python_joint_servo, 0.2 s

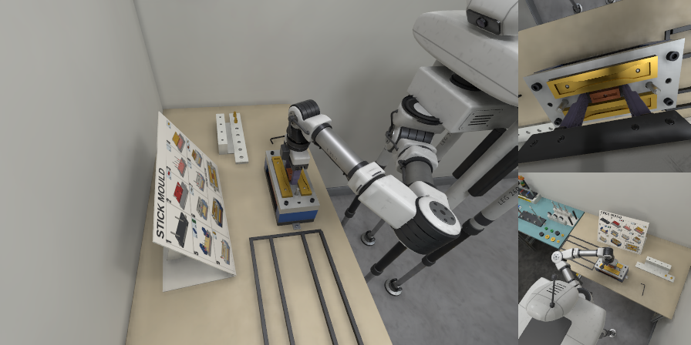R joints -64 97 76 132 75 96 112, 585 -15 968, 0 0 -100, 2 100 0, 62. Torso joints 613. Base. Camera 813 497 1564, -16 -65 -74, -98 17 5
arm.servo_j([-1.120, 1.688, 1.322, 2.299, 1.315, 1.677, 1.951])
arm.gripper.move(0.062)
torso.move(0.613)
base.move(0.000, 0.000, 0.000)

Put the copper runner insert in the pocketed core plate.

arm.servo_j([-1.119, 1.693, 1.313, 2.295, 1.305, 1.682, 1.951])
